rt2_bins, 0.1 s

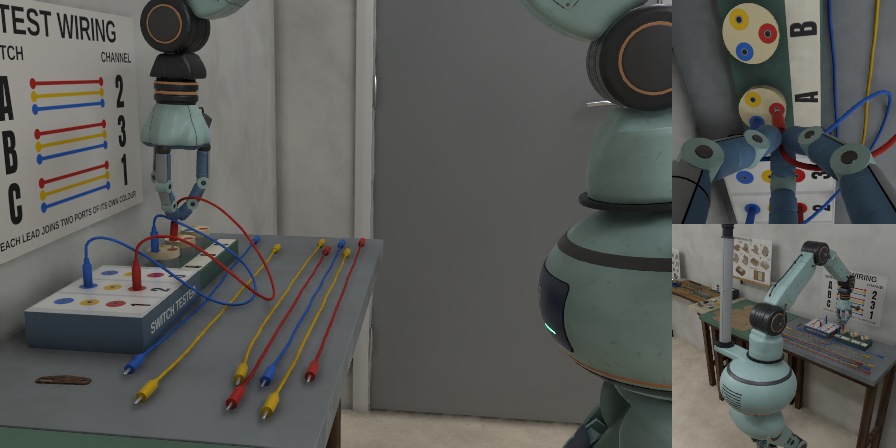R 578 -37 116, 5 -1 -100, -81 58 -4, 0, tips 0 -11 147, 6 3 148, -5 2 148. Base. Camera 224 885 308, 13 -97 -22, -99 -14 0

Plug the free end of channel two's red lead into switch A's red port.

0 128 128 127 128 128 128 255 128 128 128 128 128 128 128 128 128 128 128 128
